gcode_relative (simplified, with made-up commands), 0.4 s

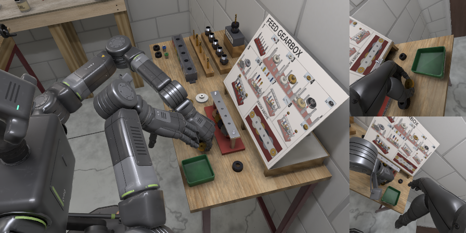R 437 10 210, 0 0 -100, 100 0 0, 96, tips 15 -12 123, 21 106 124, 4 106 125, -13 107 122, -28 104 102. L 533 103 23, 0 0 -100, -77 64 0, 13, tips 15 -27 124, 15 -65 126, 7 -45 63, -10 -42 56, -22 -42 51. Base. Camera 440 -418 782, 2 67 -74, 98 -14 -10

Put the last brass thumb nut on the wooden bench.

T2 G91 G1 X-0.3 Y-0.6 Z-3.8 A0.0 B0.0 C0.0 S0.0
